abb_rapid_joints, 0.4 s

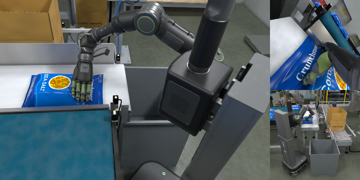R joints 122 -17 7 69 -136 71 42, 458 75 864, 6 10 -99, -65 76 3, 83, tips 15 -18 107, 25 116 100, 7 118 105, -11 118 100, -33 111 80. Torso joints 736. Camera -96 546 1570, 39 -61 -69, -79 -61 8
MoveAbsJ [122.3,-16.5,6.8,69.4,-136.3,70.7,42.3], vmax, fine, tool0;
g_MoveTo 83.5;
Set_thumb [15.1,-17.7,106.8];
Set_index [25.0,116.0,99.5];
Set_middle [6.6,117.6,104.5];
Set_ring [-11.2,117.6,99.8];
Set_little [-32.6,110.6,80.3];
Set_torso [736.2];

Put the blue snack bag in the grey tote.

MoveAbsJ [120.4,-16.7,6.4,68.2,-136.5,70.4,42.1], vmax, fine, tool0;
Set_thumb [16.9,-15.3,107.4];
Set_index [24.9,113.3,101.8];
Set_middle [6.6,115.5,106.1];
Set_ring [-11.4,115.3,101.6];
Set_little [-32.0,109.3,81.7];
Set_torso [735.3];
